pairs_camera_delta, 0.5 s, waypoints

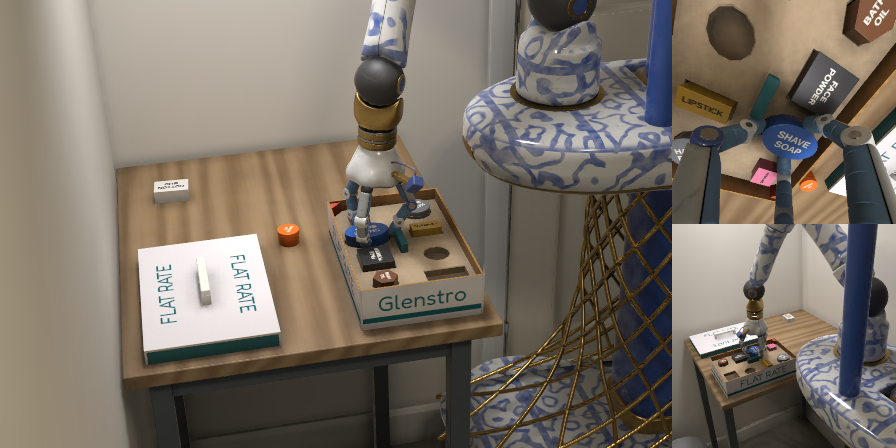R 58 9 1777, -3 88 47, -99 5 -15, 49, tips 0 -32 146, 28 16 146, -29 17 146. Base. Camera 959, -5 -87 -50

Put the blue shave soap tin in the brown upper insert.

position x=+0 y=+0 z=+0 grip=+8 thumb thumb_x=+0 thumb_y=-3 thumb_z=+0 index index_x=+4 index_y=+2 index_z=+0 middle middle_x=-4 middle_y=+2 middle_z=+0
